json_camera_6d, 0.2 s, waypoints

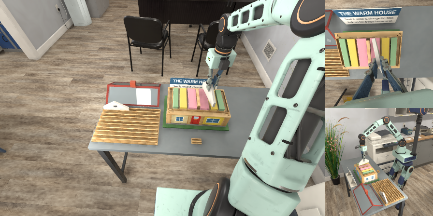R 234 -108 743, 0 63 78, 98 -14 11, 11. Base. Camera 729, 0 -63 -78
{"arm": {"position": [0.234, -0.108, 0.743], "rotation": [-0.173, -0.767, 0.618, 0.985, -0.135, 0.108], "gripper": 0.011}, "base": [0.000, 0.000, 0.000]}

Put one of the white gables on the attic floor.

{"arm": {"position": [0.309, -0.106, 0.741], "rotation": [-0.026, -0.778, 0.627, 1.000, -0.020, 0.016], "gripper": 0.000}, "base": [0.000, 0.000, 0.001]}
